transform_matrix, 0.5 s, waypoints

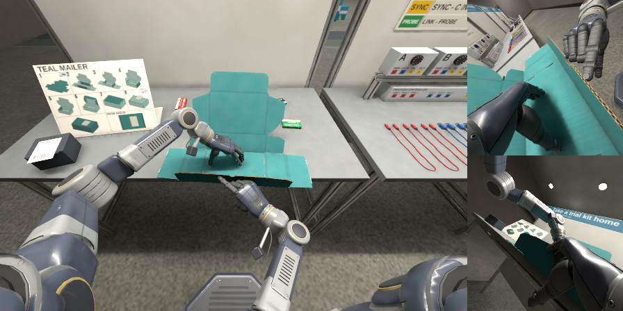R 401 18 878, 57 61 -55, 37 41 84, 73, tips 15 -13 123, 17 107 123, 6 43 74, -10 40 66, -22 39 60. L 530 33 875, 1 -3 -100, -3 100 -3, 96, tips 13 12 122, 21 -104 125, 3 -107 125, -12 -107 121, -28 -104 102. Base. Head 0 49. Camera 108 2 1400, 66 0 -75, 0 -100 0
right matrix: -0.735 0.368 0.569 0.401 0.678 0.406 0.613 0.018 -0.006 0.837 -0.548 0.878; gripper: 0.073; thumb: 0.015 -0.013 0.123; index: 0.017 0.107 0.123; middle: 0.006 0.043 0.074; ring: -0.010 0.040 0.066; little: -0.022 0.039 0.060
left matrix: -1.000 -0.027 0.010 0.530 -0.027 0.999 -0.029 0.033 -0.009 -0.029 -1.000 0.875; gripper: 0.096; thumb: 0.013 0.012 0.122; index: 0.021 -0.104 0.125; middle: 0.003 -0.107 0.125; ring: -0.012 -0.107 0.121; little: -0.028 -0.104 0.102
base: 0.000 0.000 0.000
head: 0.001 0.850

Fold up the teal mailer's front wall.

right matrix: -0.646 0.598 0.475 0.443 0.763 0.505 0.403 0.010 0.001 0.623 -0.782 0.879; gripper: 0.075; index: 0.014 0.113 0.119; middle: 0.006 0.044 0.075; little: -0.021 0.039 0.060
left matrix: -1.000 -0.027 -0.002 0.529 -0.027 1.000 -0.002 0.035 0.002 -0.001 -1.000 0.866; gripper: 0.087; thumb: 0.018 0.007 0.123; index: 0.021 -0.105 0.124; middle: 0.004 -0.105 0.127; little: -0.028 -0.105 0.102
head: -0.001 0.850
